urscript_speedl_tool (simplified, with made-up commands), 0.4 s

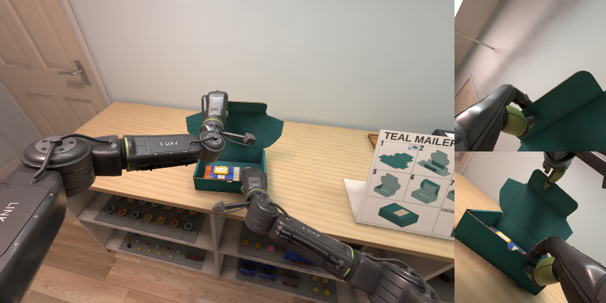R 64 537 438, 0 87 50, 0 -50 87, 0, tips 16 42 122, 24 55 125, 7 54 124, -10 43 55, -22 42 50. L -15 326 610, 6 47 88, -3 88 -47, 0, tips 16 -39 122, 23 -52 124, 7 -52 125, -10 -43 56, -22 -42 51. Base. Head 0 41. Camera 1451, 0 66 75, 100 0 0

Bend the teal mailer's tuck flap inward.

right: speedl(in_tool([-0.002, 0.004, 0.002, 0.00, 0.00, 0.00]), a=5)
right: rq_move(249)
right: set_thumb([0.003, -0.064, 0.027])
right: set_index([0.009, 0.047, 0.018])
right: set_middle([0.003, 0.041, 0.019])
right: set_ring([0.000, 0.000, 0.000])
right: set_little([0.000, 0.000, 0.000])
left: speedl(in_tool([0.001, 0.000, 0.000, 0.00, 0.00, 0.00]), a=5)
left: rq_move(255)
left: set_thumb([0.000, 0.000, 0.000])
left: set_index([-0.002, 0.003, -0.001])
left: set_middle([-0.001, 0.002, -0.003])
left: set_ring([0.000, 0.000, 0.000])
left: set_little([0.000, 0.000, 0.000])
set_base([0.000, 0.000, 0.000])
set_head([0.00, 0.00])
